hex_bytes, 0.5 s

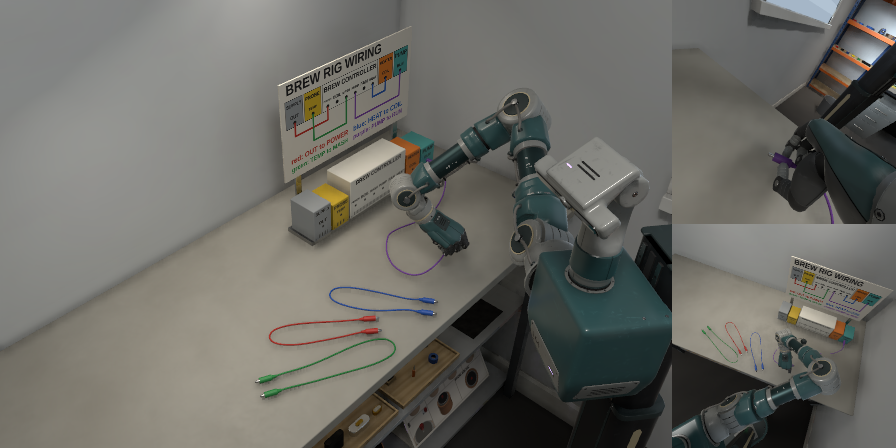R 276 1120 1324, 12 97 22, 88 0 -47, 2, tips 18 35 106, 18 57 108, 6 45 63, -10 42 56, -22 42 51. Base. Camera 1161, -1 62 79, 100 1 0

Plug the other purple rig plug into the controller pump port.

A7451384D9937F6251FFF7FE8317E78047D67DB800800800800800800800800800800800800
